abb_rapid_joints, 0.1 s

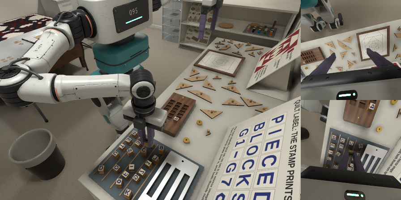R joints 82 59 -88 106 -96 86 -57, 444 -291 867, 0 0 -100, 97 25 0, 18. L joints 107 77 -83 122 -74 107 -132, 339 340 1037, 0 0 -100, 0 100 0, 128. Torso joints 350. Base. Camera 691 -540 1387, -49 56 -67, 77 63 -4
T_ROB_R: MoveAbsJ [81.7,58.6,-88.4,105.6,-95.7,86.1,-57.2], vmax, fine, tool0;
T_ROB_R: g_MoveTo 18.2;
T_ROB_L: MoveAbsJ [106.7,77.1,-83.3,122.4,-74.0,107.2,-131.9], vmax, fine, tool0;
T_ROB_L: g_MoveTo 128.0;
Set_torso [349.5];
Set_base [0.0,0.0,0.0];

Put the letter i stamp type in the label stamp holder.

T_ROB_R: MoveAbsJ [81.9,52.9,-89.3,106.4,-96.3,85.9,-49.1], vmax, fine, tool0;
T_ROB_R: g_MoveTo 12.1;
T_ROB_L: MoveAbsJ [106.5,77.3,-83.4,122.6,-74.2,106.9,-132.0], vmax, fine, tool0;
Set_torso [351.6];
Set_base [-0.1,0.0,0.0];
